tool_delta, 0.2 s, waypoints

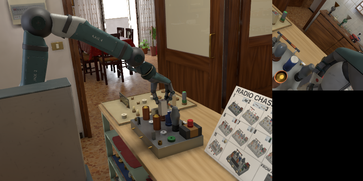R 79 389 1003, 0 100 0, 92 0 38, 24, tips 15 27 124, 21 65 126, 4 66 125. Base. Camera 1422, -3 32 95, 100 8 0

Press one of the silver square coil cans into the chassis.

R501499521500502502485t503527491i499480493m500494498
